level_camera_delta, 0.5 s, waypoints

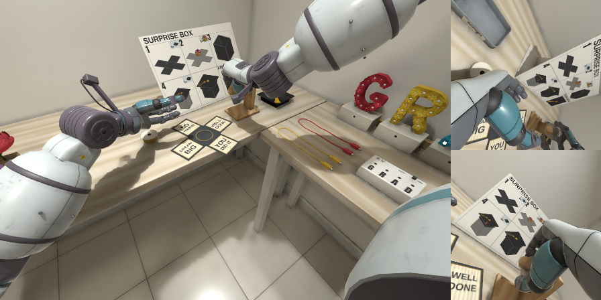R 26 318 655, -6 84 55, -48 -50 72, 36, tips 22 19 154, 21 96 155, 8 54 93. L -160 312 536, 83 0 56, 39 -71 -59, 84, tips 22 -6 154, 30 -110 155, 6 -110 154. Camera 434, 0 69 73, 100 0 0

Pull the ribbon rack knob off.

R500500500500500500489t500508500i501491500m500500500 L500500500500500500501t500500500i500500500m500500500
